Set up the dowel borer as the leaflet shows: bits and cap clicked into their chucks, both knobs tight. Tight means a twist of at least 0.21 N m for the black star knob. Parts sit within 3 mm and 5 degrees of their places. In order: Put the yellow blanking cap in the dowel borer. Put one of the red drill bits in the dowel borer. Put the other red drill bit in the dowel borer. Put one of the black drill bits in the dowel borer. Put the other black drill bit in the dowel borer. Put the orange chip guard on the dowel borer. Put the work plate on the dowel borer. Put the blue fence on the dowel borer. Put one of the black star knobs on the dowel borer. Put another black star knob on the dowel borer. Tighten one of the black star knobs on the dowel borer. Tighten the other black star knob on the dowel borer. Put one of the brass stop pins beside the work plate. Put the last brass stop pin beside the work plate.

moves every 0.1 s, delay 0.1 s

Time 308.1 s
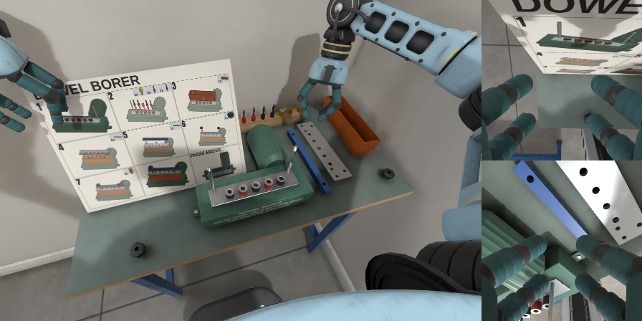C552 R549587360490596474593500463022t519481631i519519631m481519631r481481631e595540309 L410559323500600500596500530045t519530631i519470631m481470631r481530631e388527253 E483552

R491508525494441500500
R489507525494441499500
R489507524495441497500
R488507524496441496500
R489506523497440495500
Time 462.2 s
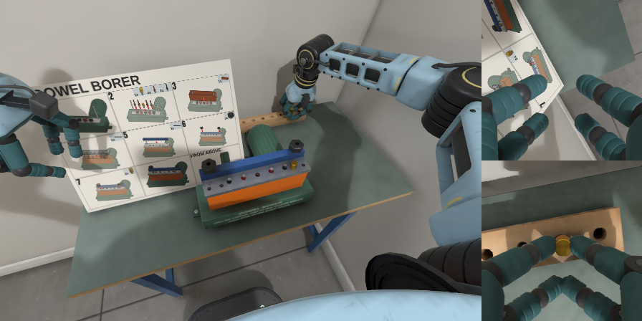C552 R544611390498598521599500511008t519489630i519513630m481506628r481495628e587547315 L427562301500600500482500402022t519519631i519481631m481481631r481519631e381533245 E483552

R486442477500502501500e507476493
R475444460500503500500
R466453444500504500500
R460465434499504500500
R457474429499504500500
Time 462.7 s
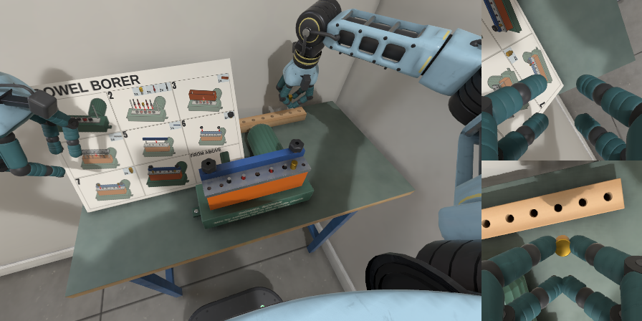C552 R537591380498598522600500509008t518489630i519513630m481506628r481495628e591538311 L427562301500600500482500402022t519519631i519481631m481481631r481519631e381533245 E483552

R456479427499504500500
R455481426499504500500
R455482426498504500500
R455483425498503500500e480480506
R455483426498503500500
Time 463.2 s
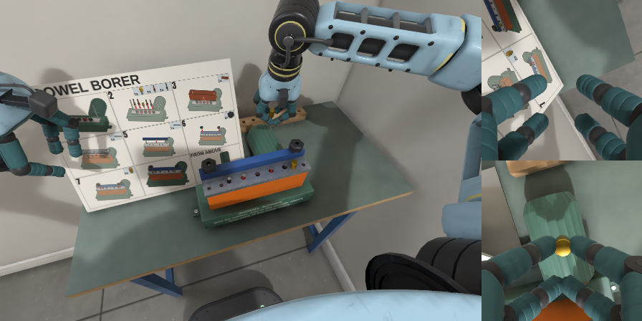C552 R519582351499598522600500503008t518489630i519513630m481506628r481495628e591533310 L427562301500600500482500402022t519519631i519481631m481481631r481519631e381533245 E483552

R455483425499504500500
R455483425499504500500
R455484425499504501500
R457491428499504501500
R460502432e446479503
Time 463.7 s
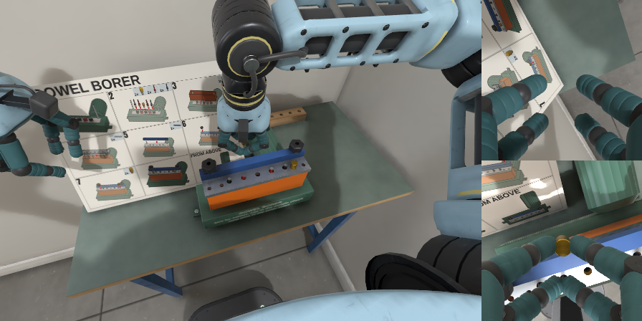C552 R501575322500598522600500498008t518489630i519513630m481506628r481495628e577524313 L427562301500600500482500402022t519519631i519481631m481481631r481519631e381533245 E483552

R469516446499503500500i499479490
R481529466i499479490
R492530484i499479490
R498522494i499479490
R501510498499500501500i499479490
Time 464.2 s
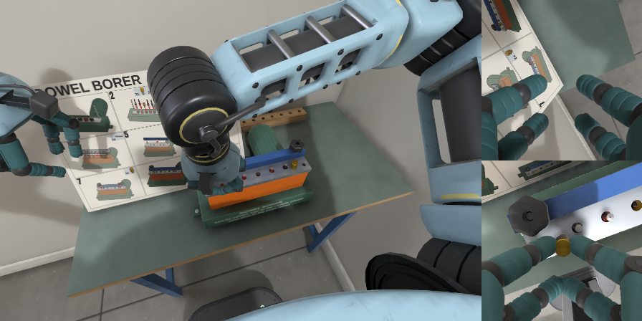C552 R490582303501598522600500494008t518489630i519513630m481506628r481495628e561520315 L427562301501600500482500402022t519519631i519481631m481481631r481519631e382533245 E483552

Ri498479490
Ri498479490
Ri498479490
Ri498479490
Rt501512495i498478490
Ri498478490
